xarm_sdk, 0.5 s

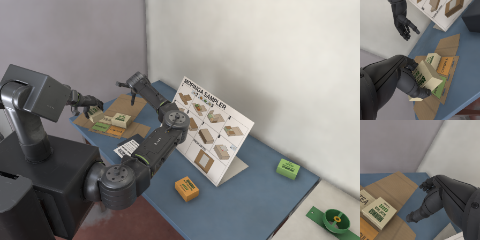R 671 8 955, 8 24 -97, 99 11 11, 74, tips 13 -4 104, 17 83 105, 4 82 105, -10 83 102, -24 83 88. L 541 157 915, 23 7 -97, -81 56 -15, 53, tips 13 -8 105, 17 -73 106, 3 -73 105, -10 -73 102, -23 -74 92. Base. Camera -355 -483 1709, 76 20 -62, 28 -96 4
right.set_servo_cartesian([671.1, 8.1, 954.8, 173.3, -13.1, 98.1])
right.set_gripper_position(779)
right.move_thumb(13.0, -4.0, 104.3)
right.move_index(17.2, 82.6, 105.3)
right.move_middle(3.5, 82.3, 104.8)
right.move_ring(-10.1, 83.3, 102.4)
right.move_little(-23.7, 83.0, 88.4)
left.set_servo_cartesian([540.6, 157.3, 915.1, -171.4, 10.6, -122.9])
left.set_gripper_position(555)
left.move_thumb(13.0, -7.6, 104.5)
left.move_index(17.5, -72.8, 105.5)
left.move_middle(2.8, -72.9, 104.8)
left.move_ring(-10.5, -73.1, 102.3)
left.move_little(-22.5, -74.0, 92.0)
base.move(0.0, 0.0, 0.0)

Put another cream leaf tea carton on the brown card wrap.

right.set_servo_cartesian([671.4, 8.3, 954.6, 173.3, -13.1, 98.1])
right.set_gripper_position(783)
right.move_thumb(13.1, -4.8, 104.3)
right.move_index(17.1, 82.2, 105.3)
right.move_middle(3.6, 82.4, 104.8)
right.move_ring(-10.1, 83.5, 102.4)
left.set_servo_cartesian([618.7, 157.5, 887.9, -175.2, 10.7, -99.5])
left.set_gripper_position(398)
left.move_thumb(13.6, -25.6, 102.5)
left.move_index(17.4, -63.7, 105.4)
left.move_middle(2.9, -68.1, 104.1)
left.move_ring(-10.3, -71.0, 102.3)
left.move_little(-23.0, -75.5, 91.4)
base.move(0.0, 0.2, 0.0)
